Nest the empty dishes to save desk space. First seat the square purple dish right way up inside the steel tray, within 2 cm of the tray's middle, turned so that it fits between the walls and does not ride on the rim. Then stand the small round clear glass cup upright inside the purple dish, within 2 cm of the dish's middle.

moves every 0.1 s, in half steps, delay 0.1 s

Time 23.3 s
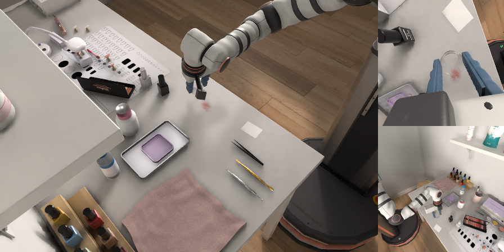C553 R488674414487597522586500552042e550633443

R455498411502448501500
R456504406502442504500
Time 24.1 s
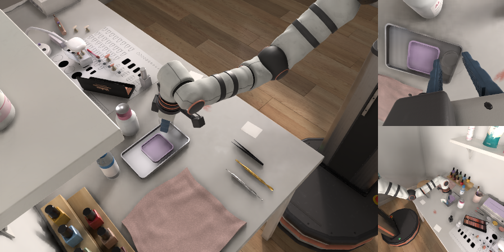C553 R469674375475597506521499598042e544636399

R471496431499476502500
R480496451501484503500
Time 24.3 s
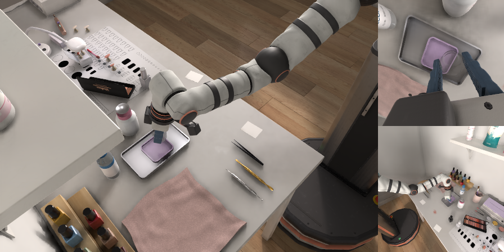C553 R465674366475597502509500600042e542630391

R491496472
R499496490499498502500
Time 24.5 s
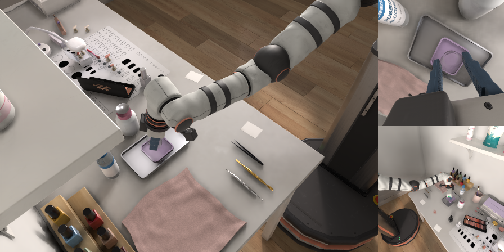C553 R463674362475597502504499600042e540624386

hold
hold
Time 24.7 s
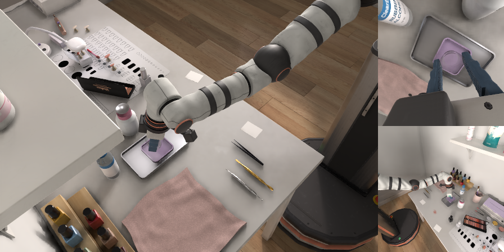C553 R462674361474597501504500600042e540623385

hold
hold
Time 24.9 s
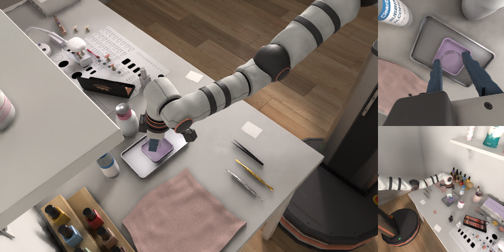C553 R462674361474597501504500600042e540623385

R504498500
hold
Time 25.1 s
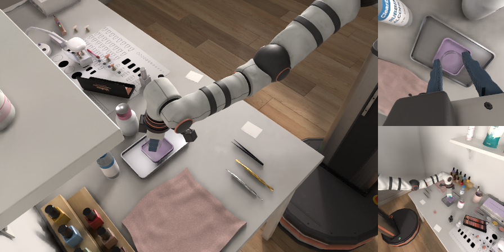C553 R462674361474597501504500600042e540623385

hold
hold
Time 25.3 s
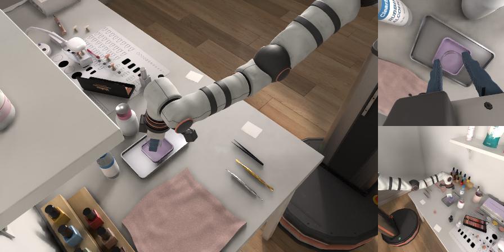C553 R463674361474597501504500600042e540623385

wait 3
R505508503
R507518504
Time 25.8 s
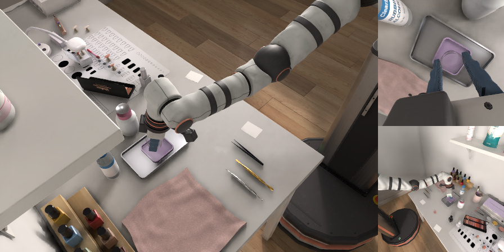C553 R463674361474597501504500600042e540623385

R503516502
R502512501500500500514
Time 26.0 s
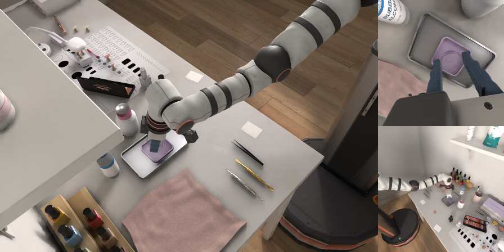C553 R463676362474597501504500600042e540625385

hold
hold
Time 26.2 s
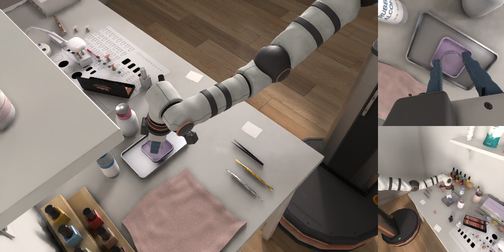C553 R463678362475597501504500600044e540624385

hold
hold
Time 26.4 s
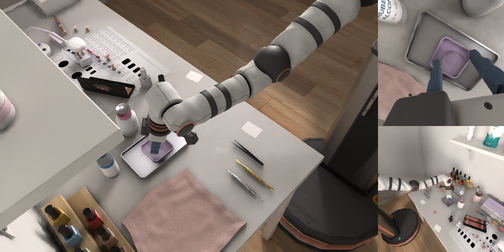C553 R463678362475597501504500600056e540624385

R503498499
hold
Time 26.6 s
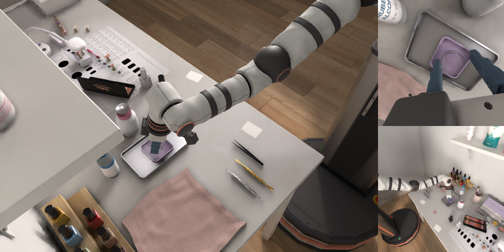C553 R463678362475597501504500600056e540624385

hold
R504472498
R505444496
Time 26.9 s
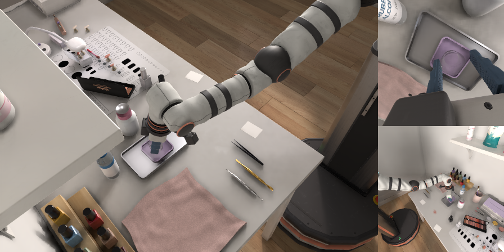C553 R463678362475597501504500600056e540624385

R515428502
R527426509
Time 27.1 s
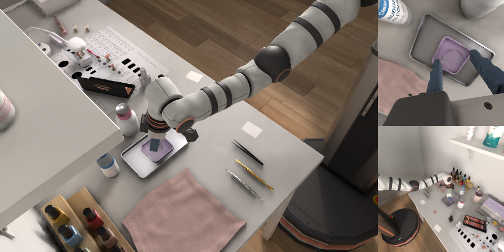C553 R463672361474597501504500600056e540624385

R534438513
R533454515500498500500
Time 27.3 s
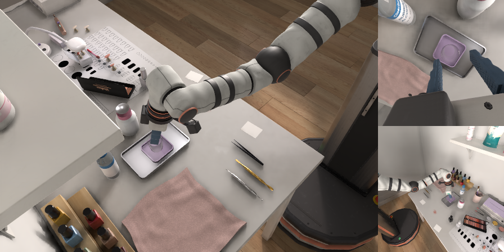C553 R466664362474597501504500600056e541626387

R521476508
R510494503
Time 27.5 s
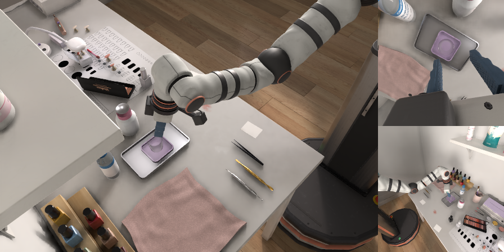C553 R469659364473596501503500600056e542629388

hold
hold
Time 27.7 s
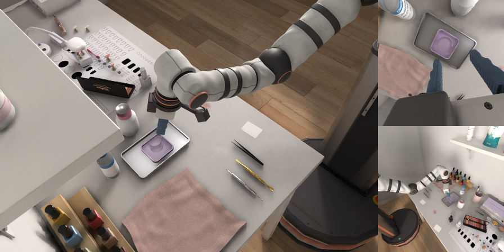C553 R470658364474596501503500600056e542629389

hold
hold
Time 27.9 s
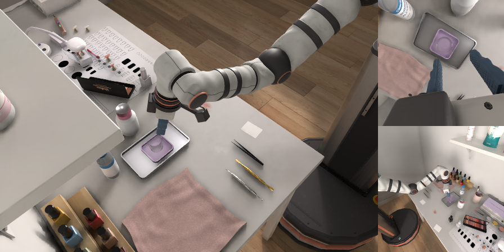C553 R470658364474597501503500600056e542629389

hold
hold
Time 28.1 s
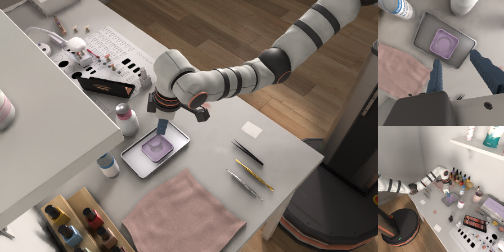C553 R470658364474597501503500600056e542629389

hold
hold
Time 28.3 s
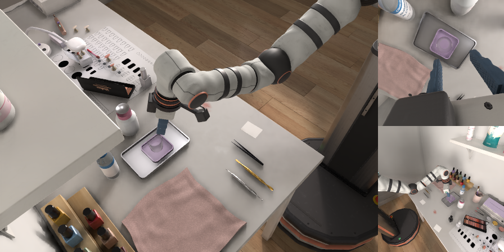C553 R470658364474597501503500600056e542629389

hold
hold
hold
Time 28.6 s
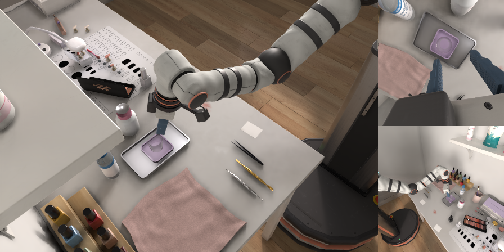C553 R470658364474597501503500600056e542629389

hold
hold
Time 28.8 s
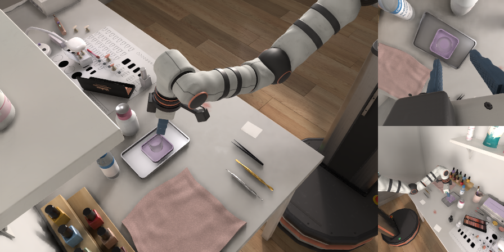C553 R470658364474597501503500600056e542629389

hold
hold
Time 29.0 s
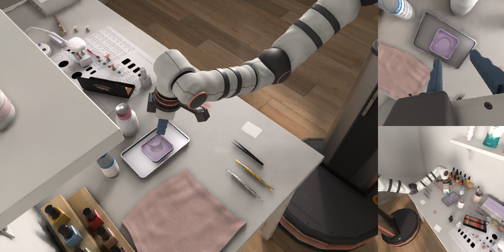C553 R470658364474597501503500600056e542629389

hold
hold
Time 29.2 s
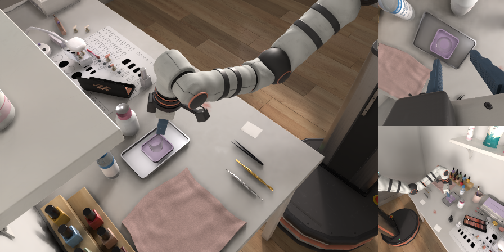C553 R470658364474597501503500600056e542629389

hold
hold
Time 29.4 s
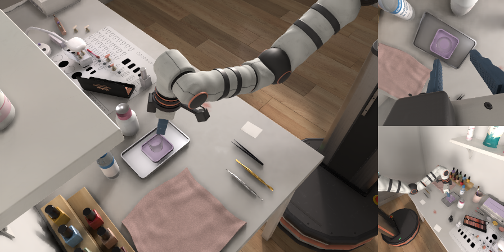C553 R470658364474597501503500600056e542629389

done
